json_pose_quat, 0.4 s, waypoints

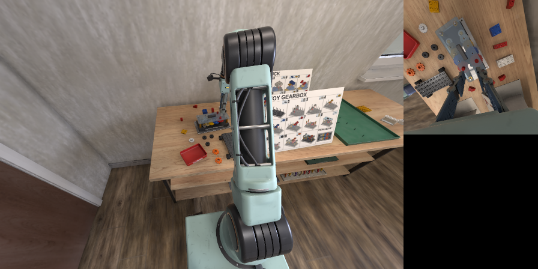R 609 -81 131, 0 1 -100, 99 -15 0, 33. Base. Head -8 48. Camera -2 124 604, 66 -9 -74, -14 -99 0
{"arm": {"position": [0.609, -0.081, 0.131], "rotation": [0.003, -0.757, -0.654, -0.001], "gripper": 0.033}, "base": [0.000, 0.000, 0.000], "head": [-0.138, 0.836]}

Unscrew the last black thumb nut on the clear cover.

{"arm": {"position": [0.625, -0.094, 0.131], "rotation": [0.003, -0.883, -0.469, -0.002]}, "head": [-0.136, 0.834]}
